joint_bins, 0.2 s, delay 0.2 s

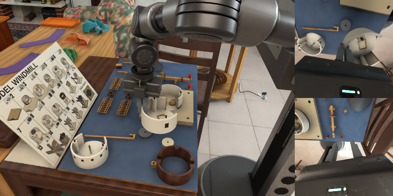R joints 119 36 -116 128 -69 14 -16, 430 -242 231, 0 0 -100, 26 -96 0, 40. L joints 112 28 -125 101 -63 14 67, 539 246 175, 0 0 -100, -100 6 0, 5. Torso joints 755. Base. Camera 432 808 661, 13 -78 -61, -99 -17 1

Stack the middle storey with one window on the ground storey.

128 128 128 128 128 128 128 92 130 115 132 135 130 129 94 0 128 128 128 128
